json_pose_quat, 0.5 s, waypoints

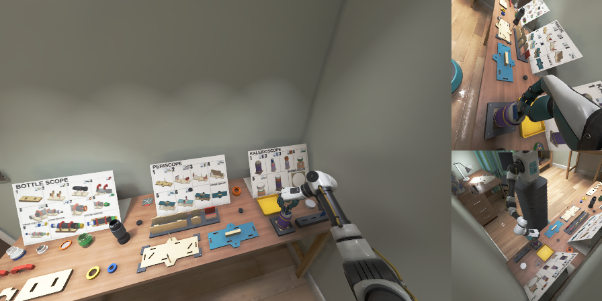R 488 -382 945, 6 4 -100, 44 89 6, 0, tips 15 39 124, 24 52 126, 6 52 125, -10 43 56, -22 41 51. Base. Camera 80 -21 1572, 83 -15 -54, -18 -98 0
{"arm": {"position": [0.488, -0.382, 0.945], "rotation": [0.023, 0.228, 0.973, 0.025], "gripper": 0.000, "thumb": [0.015, 0.039, 0.124], "index": [0.024, 0.052, 0.126], "middle": [0.006, 0.052, 0.125], "ring": [-0.010, 0.043, 0.056], "little": [-0.022, 0.041, 0.051]}, "base": [0.000, 0.000, 0.000]}

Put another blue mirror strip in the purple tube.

{"arm": {"position": [0.488, -0.382, 0.934], "rotation": [0.024, 0.228, 0.973, 0.024], "thumb": [0.017, 0.059, 0.115], "index": [0.020, 0.039, 0.120], "middle": [0.005, 0.044, 0.120], "ring": [-0.010, 0.042, 0.056], "little": [-0.021, 0.041, 0.052]}}
